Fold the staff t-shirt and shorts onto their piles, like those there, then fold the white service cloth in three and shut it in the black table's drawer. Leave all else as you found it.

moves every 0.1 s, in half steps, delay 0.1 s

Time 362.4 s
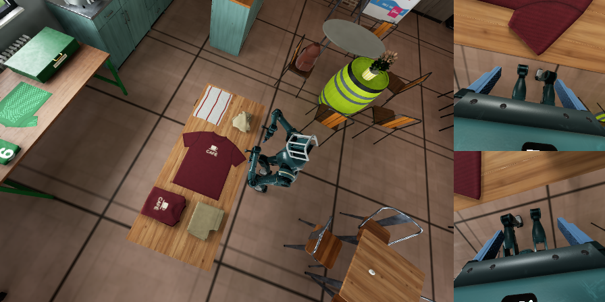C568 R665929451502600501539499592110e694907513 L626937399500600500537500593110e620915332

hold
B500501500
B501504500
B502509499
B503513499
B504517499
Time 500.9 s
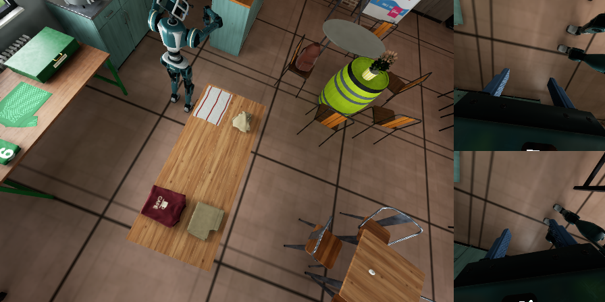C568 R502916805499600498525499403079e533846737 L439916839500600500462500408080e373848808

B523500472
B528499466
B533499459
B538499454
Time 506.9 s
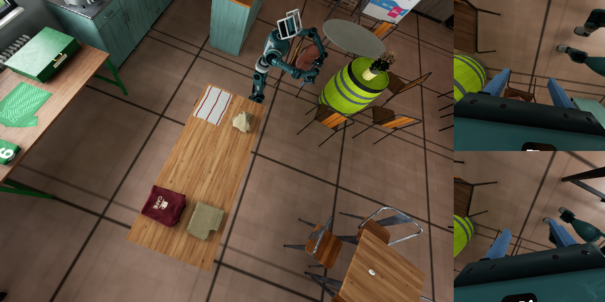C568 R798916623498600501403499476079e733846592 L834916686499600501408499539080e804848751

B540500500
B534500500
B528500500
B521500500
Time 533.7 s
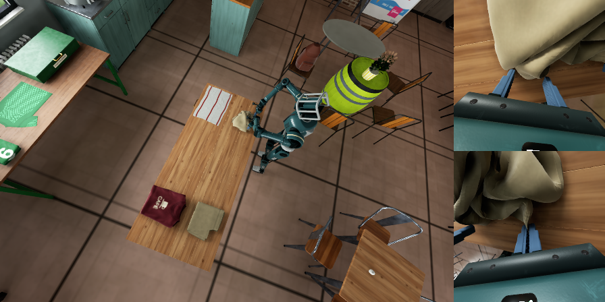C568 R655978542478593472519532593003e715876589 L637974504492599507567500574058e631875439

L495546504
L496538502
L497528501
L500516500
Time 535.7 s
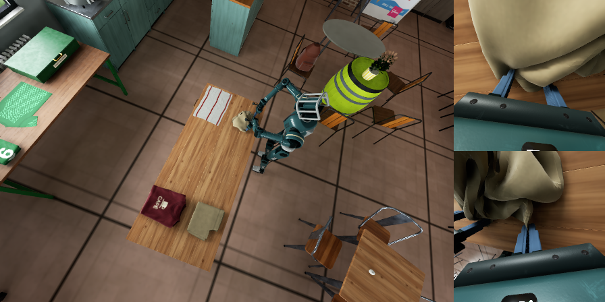C568 R655978542478593472519532593003e716877589 L637984504492599507567500574058e634884442

hold
L500504500
L500506500
L500506500500500500493
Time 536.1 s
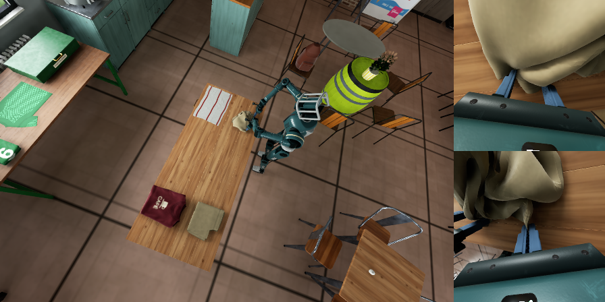C568 R655978542478593472519532593003e716877589 L637985504492599507567500574052e634884442

hold
L498504499500500500493
hold
L498506499500500500493
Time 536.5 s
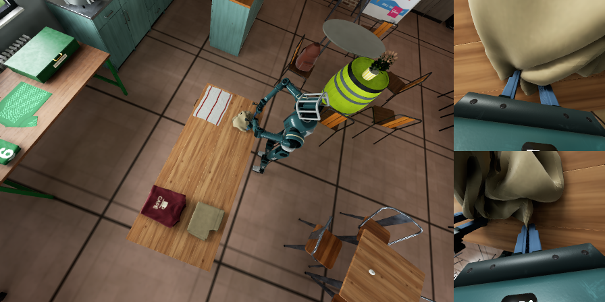C568 R655978542478593472519532593003e716877589 L636985505492599507567500574038e634884442

hold
L498504499500500500494
hold
L498506499500500500493
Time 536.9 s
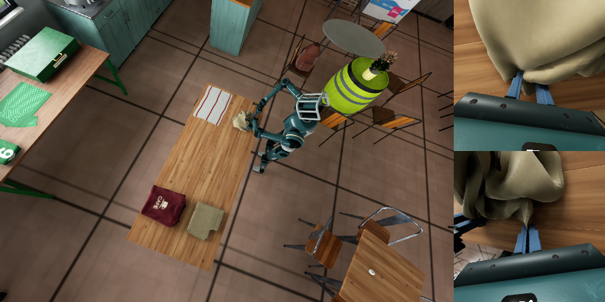C568 R655978542478593472519532593003e716877589 L636985505492599507567500574027e634884442

hold
hold
hold
L498506499498500499492
hold
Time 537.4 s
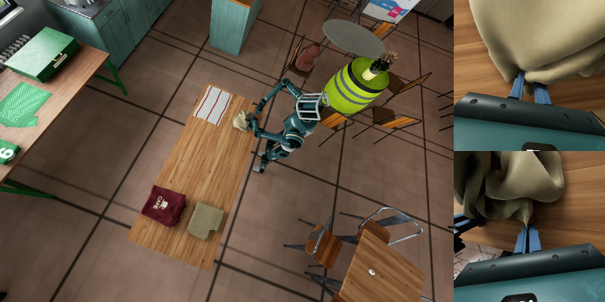C568 R655978542478593472519532593003e716877589 L636985505492599507567500574016e634884442

L500504500500500500494
hold
L498506499500500500495
L498506499500500500495
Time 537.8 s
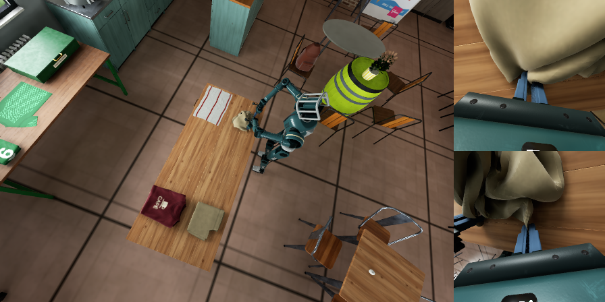C568 R655978542478593472519532593003e716877589 L636985505492599507567500575009e634884442

hold
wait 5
R499492502 L499498497499502502500
R501484503503500499500 L500488496
R500474504504500500500 L500474496501502503500
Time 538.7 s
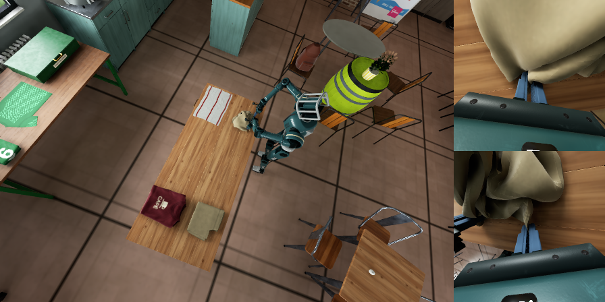C568 R655977542478594472519532593003e716876589 L636984505492599507567500574009e634884442

R500464504507500500500 L503462495502504504500
R498456506511500502500 L502452494503504507500
R498450506511500502500 L501446491503504507500
R500450504511502502500e506468506 L498444489501504506500e487454487
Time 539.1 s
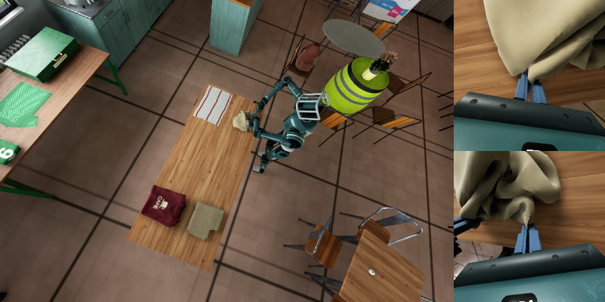C568 R655969544478595478519526595003e717871590 L636975503488599509569501573008e631878439

R498448503511502502500e502466504 L496444491500504507500e489450491
R498450503511502502500 L494444491500504507500
R498450503511500502500 L493444488498504506500
R494450501511500502500 L493442488500504504500
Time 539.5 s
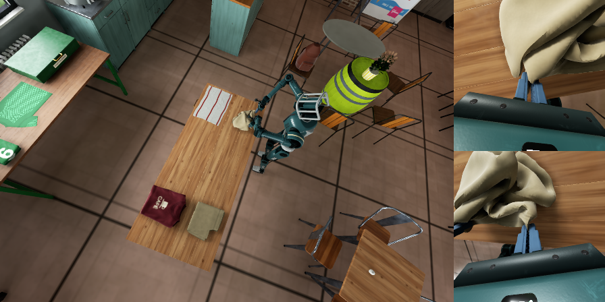C568 R654957544476596486520519596003e719864592 L636963501483598510571505571008e629868436

R496452500511502502500 L493444488501504506500
R494452498509502501500 L490444486500504507500
R494450498509502501500 L489446484498504506500e498454485
R494450498511500502500 L489446484498504506500
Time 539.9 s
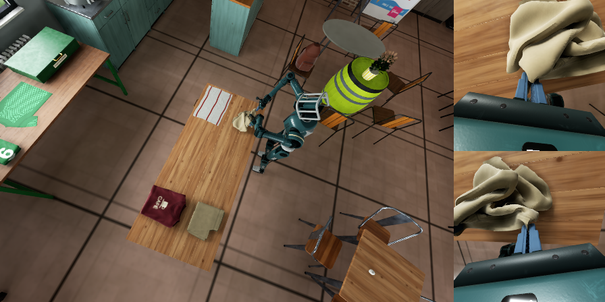C568 R653947544474596493521512597003e720859592 L634951498480597511572508569008e627860431

R492452497511500502500 L490446482498504506500
R490452496511502502500 L488444481500504507500
R490452496511502502500e490472494 L486446481500504507500
R492452495510502504500e492468495 L486446481498504506500
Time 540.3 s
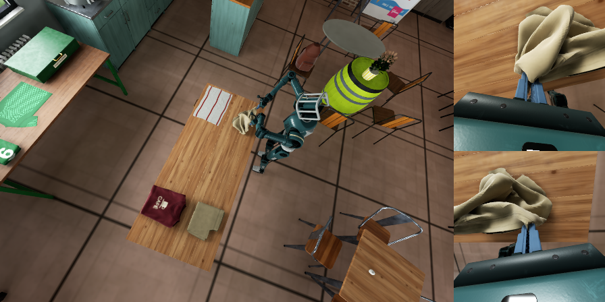C568 R651936544473596501521505598003e719854592 L631939494475596511574511566008e627850426

R490452496510502504500 L486448481500504504500
R489454495511500502500 L483448478498504506500
R490456494511500502500 L482448477498504506500
R492462495509502501500 L482454479498504506500
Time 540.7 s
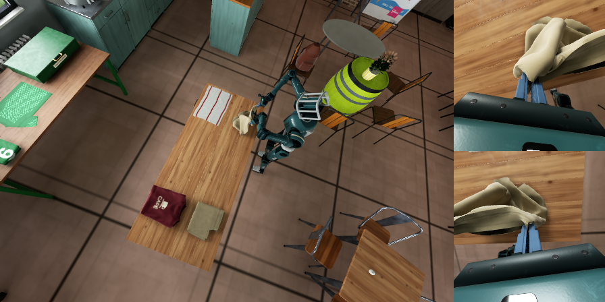C568 R649927543471595507522500598003e717848590 L628929491472595512575514564008e627842419

R492468497507504500500 L486462481
R493476500507502500500 L489472484498502503500
R495484504 L490480486498502503500
R498492506504502500500 L492490490
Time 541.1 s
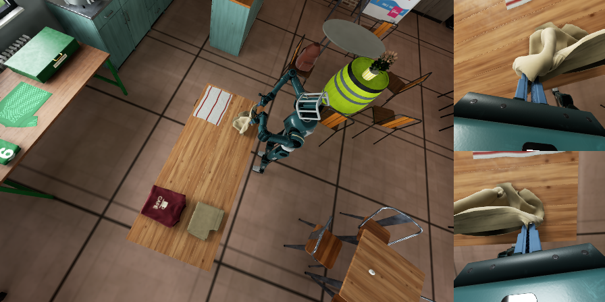C568 R647919541470595511522495597003e714844588 L626919487470594513577516562009e628838413

hold
hold
hold
hold
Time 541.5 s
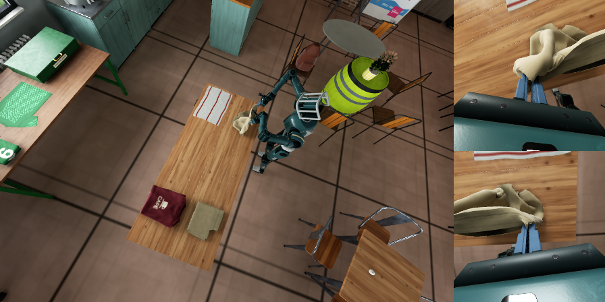C568 R647918541469594512522495597003e714844588 L625918487470594514577516562009e628837412

R503502507
hold
hold
hold
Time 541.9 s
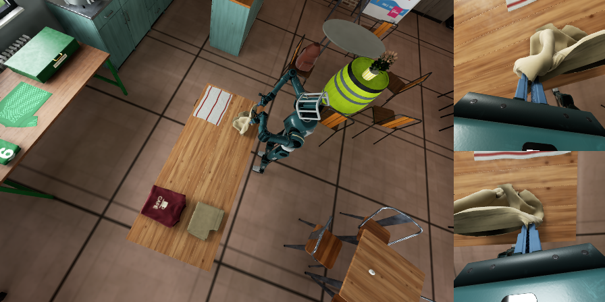C568 R647918540469594512522495597003e714844588 L625918487469594514577516562009e628837412

hold
hold
hold
hold
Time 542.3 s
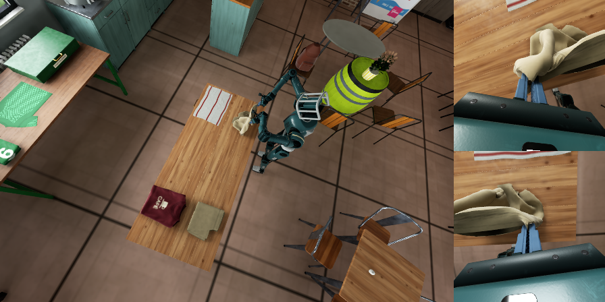C568 R647919540469594512522495597003e714844588 L625918487469594514577516562009e628837412

hold
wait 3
R500492507 L499492494498498503500e505488503
R500482504504504500500 L499482497497498505500e508480503
R499468502507506504500e500478493 L501468498497500508500e509478501
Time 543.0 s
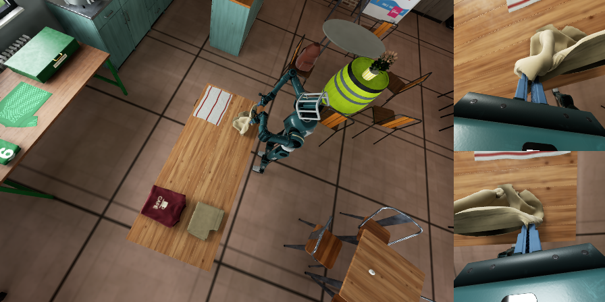C568 R647918540469594512522495597003e714844588 L625918487469594514576516563009e629836412

R499460497507504504500 L502458497497500508500e509474496
R495448492505502503500 L500448496500498507500e513470491
R493440488504502505500 L498440496501498506500e514468485
R491436487504502505500 L496434495501500506500e516468482
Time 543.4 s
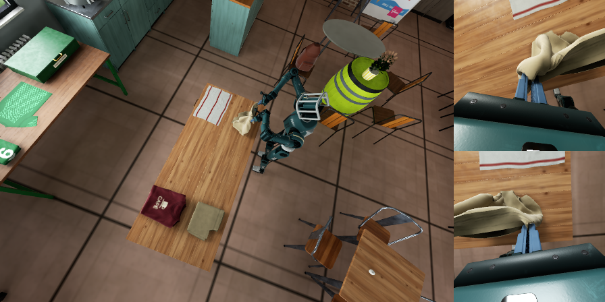C568 R646908539466593516524492597003e714839586 L625907487464592514575520563008e631831411

R489434484504500505500 L494434494501500506500e516468479
R487434483504500505500 L493434493501500506500
R487436483501500506500 L489434491501500506500
R486438481501500506500 L489436488502500508500
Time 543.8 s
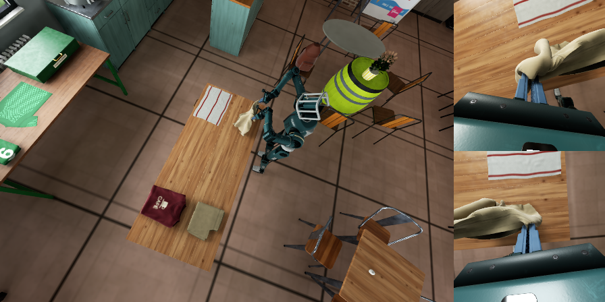C568 R644893535463591519525491596003e714832583 L624893486461591514574522563008e634824407

R484436480503500507500 L488436485503500507500
R482436479504500505500 L486436481503500507500
R482438479502500504500 L483436478501500506500e520480465
R481438478503500507500 L480434475501500506500e521482466
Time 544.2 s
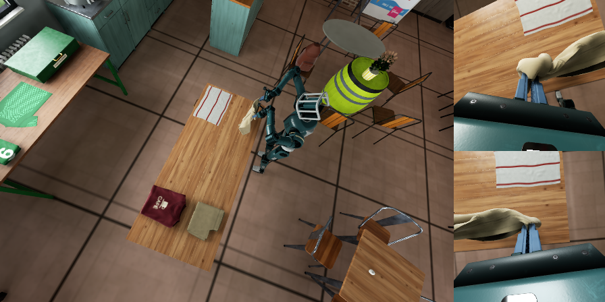C568 R640879531459589520525490596003e712826580 L621879482456589516573524564008e637820400

R478438479503500507500 L477434476503500507500e518488464
R476438478503500507500 L475436472503500507500e516492463
R476440478 L473440471501500506500e515494465
R479448482502500504500 L473448471501500506500e514496471
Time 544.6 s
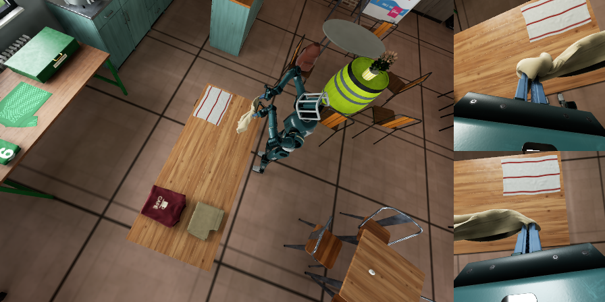C568 R635866526455587521526490596003e710820574 L616865476453587518572526564008e642817392

R481458485501500506500 L478456474501500506500e512498474
R486468489 L482466479e510498480
R491478492501500503500 L487478487501500503500
R495488497 L491488492
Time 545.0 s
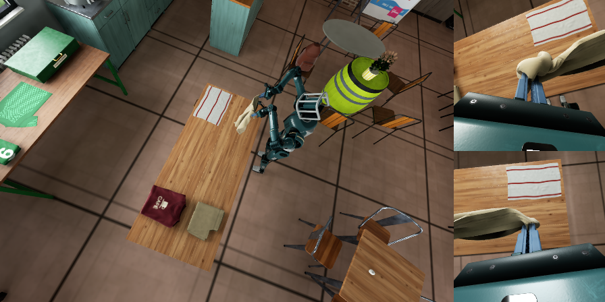C568 R632858523453586522526490596003e708816570 L612857471451585519572527564008e644817387

hold
hold
L500498500499500502500
hold
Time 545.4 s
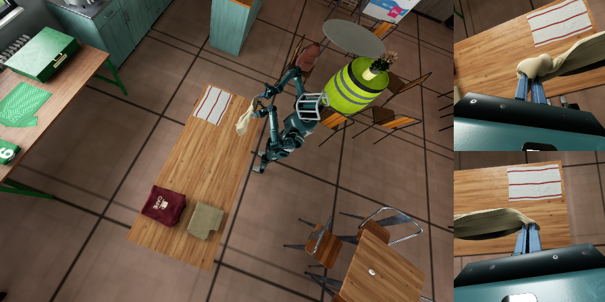C568 R631857522453586521526490596003e707815569 L611856471451585519571527564008e644817386

L501500498 B500501500
B500503500
B500505500
B500508500
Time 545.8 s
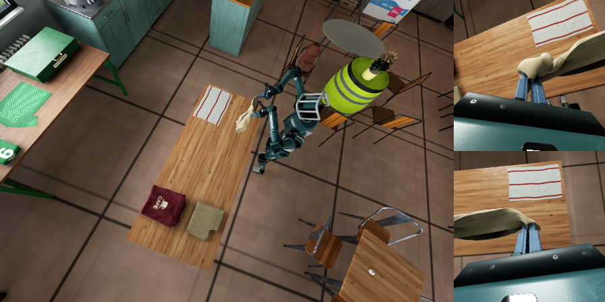C568 R631857522453586521526490596003e707815568 L611856470450585519571528564008e644817385

B500510500
B500513500
B500515500
B500517500
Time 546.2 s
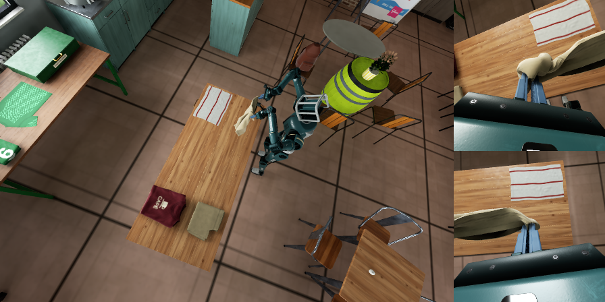C568 R629857517453586521526490596003e706815564 L609856465450585519571528564008e643817381

B500519500
B500521500
B500523500
B500525500
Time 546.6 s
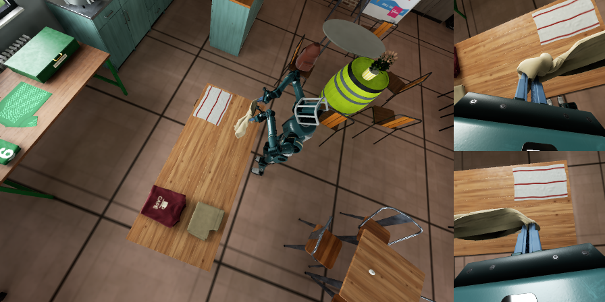C568 R626857509453586521526490596003e702815557 L606856458450585519571528564008e640817374

B500527500
B500528500
B500530500
B500532500
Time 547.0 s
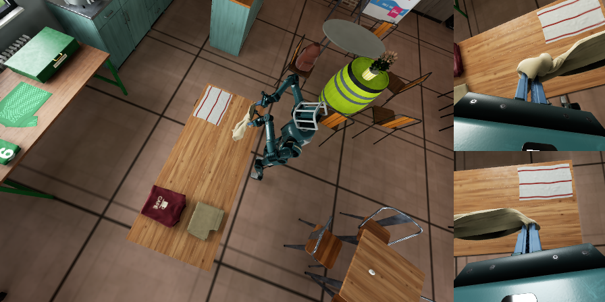C568 R622857500453586521526490596003e698815546 L602856448450585519571528564008e635817363

B500533500
B500534500
B500536500
B500537500
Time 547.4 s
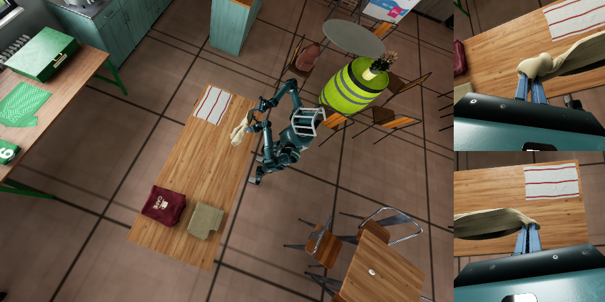C568 R616857485453586521526490596003e693815533 L595856433450585519571528564008e630817350

B500538500
B500538500
B500539499
B500539499
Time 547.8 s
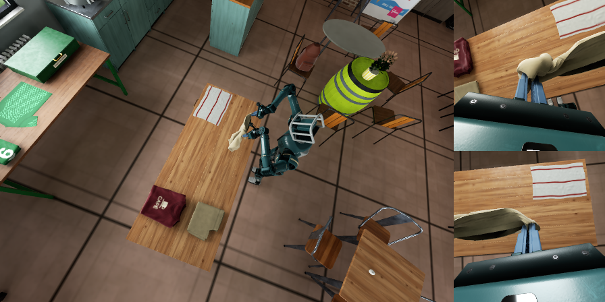C568 R609857469453586522526490596003e686815518 L589856418450585519571528564008e623817335

B500540500
B500540500
B500540500
B500541500
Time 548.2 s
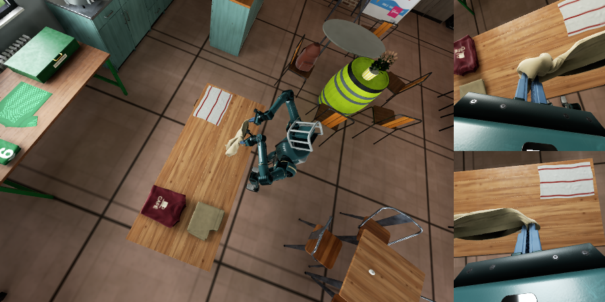C568 R603857453453586522526490596003e680815502 L582856402450585519572528564008e617817319

B500540500
B500540500
B500539500
B500539500
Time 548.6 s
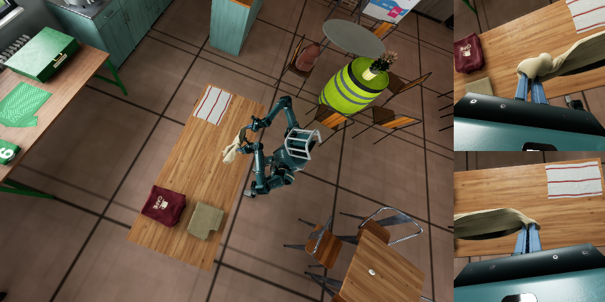C568 R596857437453586522526490596003e673815486 L576856385450585519571528564008e610817303

B500538500
B500537500
B500536500
B500535500
